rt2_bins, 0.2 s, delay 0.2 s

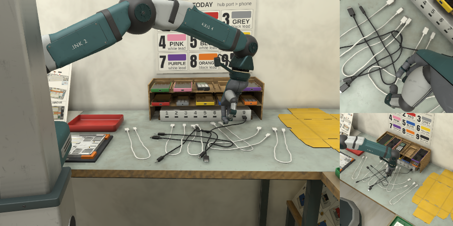R 205 -562 895, -64 21 -74, 76 1 -65, 11, tips 17 29 106, 17 65 108, 7 43 74. Base. Camera -589 -264 1178, 95 -14 -29, -15 -99 -3

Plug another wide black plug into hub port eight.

0 122 133 126 141 124 150 226 128 128 128 128 128 128 128 128 128 128 128 128
